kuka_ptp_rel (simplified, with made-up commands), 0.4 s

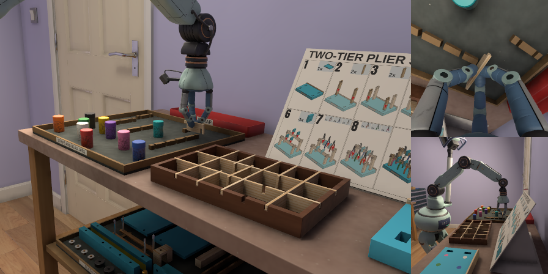R joints -16 39 77 -3 55 0, 550 167 55, 0 0 -100, 95 31 0, 0, tips 0 -11 146, 5 4 146, -5 4 146. Torso joints 230. Base. Camera 84 -712 280, 48 84 -26, 87 -49 4

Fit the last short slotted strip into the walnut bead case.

PTP_REL {A1 2.96, A2 -5.41, A3 3.11, A4 0.64, A5 2.02, A6 -8.89}
GRIP(23.6)
